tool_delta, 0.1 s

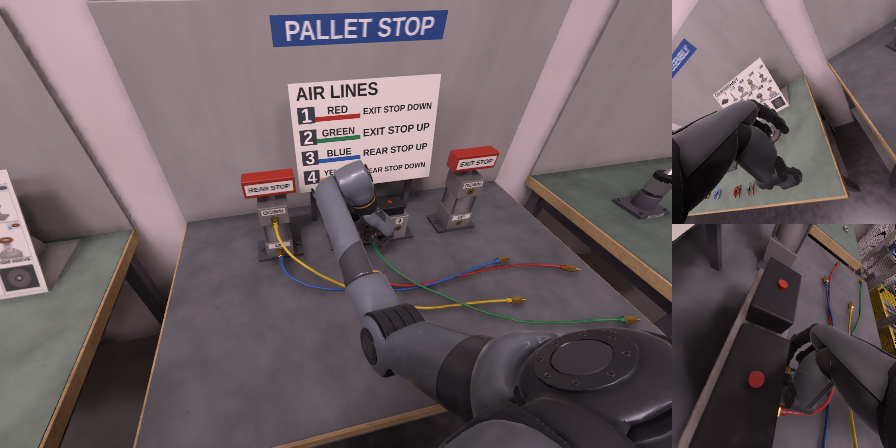R 92 578 572, -26 96 5, 96 27 -8, 1, tips 15 34 106, 25 58 110, 6 45 63, -14 43 56. L -512 330 85, 0 100 0, 47 0 -88, 38, tips 17 -9 123, 27 -84 125, 6 -44 75, -13 -40 67. Base. Head -28 42. Camera 619, 0 67 75, 100 0 0

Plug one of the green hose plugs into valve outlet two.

R507497501500500499499t506514492i499484491m500500501r500500500 L500498501500500500501t500500500i500500500m500500500r500500500 E500500
